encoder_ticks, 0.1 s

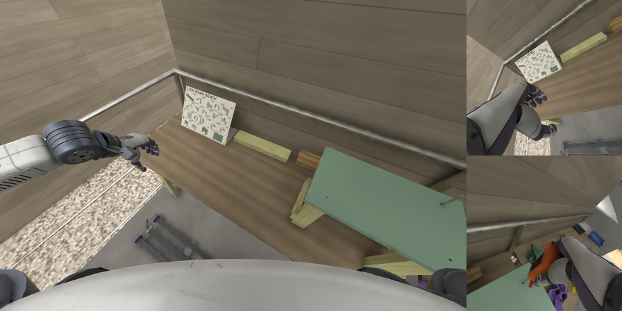R joints 56 114 -66 106 57 -71 97, 325 -714 478, 13 -9 -99, 2 -100 9, 38, tips 11 19 128, 21 72 129, -4 71 135, -10 43 56, -22 42 51. L joints 62 83 -67 134 60 -59 42, 442 292 412, 0 0 -100, -97 26 0, 54, tips 15 -13 125, 21 -81 126, 4 -82 125, -13 -81 122, -27 -84 109. Torso joints 900. Base. Head 0 52. Camera 123 5 845, 62 0 -79, 0 -100 0
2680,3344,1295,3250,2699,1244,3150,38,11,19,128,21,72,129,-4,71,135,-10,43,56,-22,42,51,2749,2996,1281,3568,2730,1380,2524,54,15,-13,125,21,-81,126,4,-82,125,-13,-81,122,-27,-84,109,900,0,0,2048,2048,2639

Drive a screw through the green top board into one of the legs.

2673,3328,1281,3233,2698,1247,3159,23,13,36,127,20,63,128,-2,58,133,-10,43,56,-21,42,51,2752,2985,1283,3569,2727,1367,2530,54,16,-12,125,22,-81,126,4,-82,125,-13,-81,122,-27,-84,109,900,0,0,2048,2046,2639
